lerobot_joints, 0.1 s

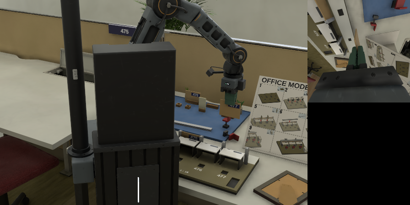R joints 83 18 113 1 48 47, 113 -404 205, 1 0 -100, 76 -65 0, 2. Torso joints 489. Base. Camera -1267 136 812, 91 -16 -39, -17 -99 0
{"j1.pos": 82.8, "j2.pos": 18.2, "j3.pos": 113.5, "j4.pos": 0.6, "j5.pos": 48.4, "j6.pos": 47.3, "grip.pos": 2, "t1.pos": 489.4, "forward.pos": 0.0, "left.pos": 0.0, "turn_left.pos": 0.0}

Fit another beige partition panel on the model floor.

{"j1.pos": 91.5, "j2.pos": 17.4, "j3.pos": 115.9, "j4.pos": 0.0, "j5.pos": 46.9, "j6.pos": 38.9, "grip.pos": 0, "t1.pos": 489.4, "forward.pos": 0.0, "left.pos": 0.0, "turn_left.pos": 0.0}
